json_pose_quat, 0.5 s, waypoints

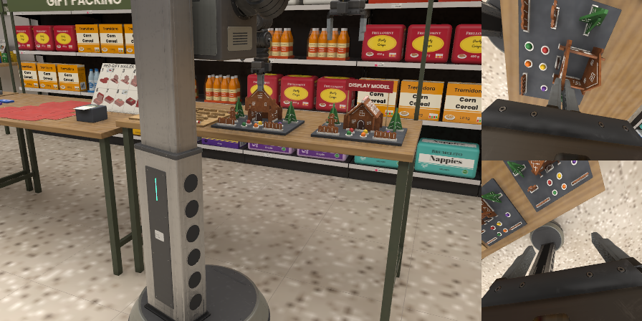R 422 -342 1245, 0 0 -100, 0 -100 0, 110. L 506 93 1018, 0 0 -100, 97 26 0, 5. Base. Camera -988 -1056 1285, 73 62 -31, 65 -76 0
{"right": {"position": [0.422, -0.342, 1.245], "rotation": [0.000, -1.000, 0.000, 0.000], "gripper": 0.110}, "left": {"position": [0.506, 0.093, 1.018], "rotation": [0.000, -0.609, -0.793, 0.001], "gripper": 0.005}, "base": [0.000, 0.000, 0.000]}

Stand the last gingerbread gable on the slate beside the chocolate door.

{"left": {"position": [0.505, 0.094, 0.993], "rotation": [-0.001, -0.608, -0.794, 0.000], "gripper": 0.000}}
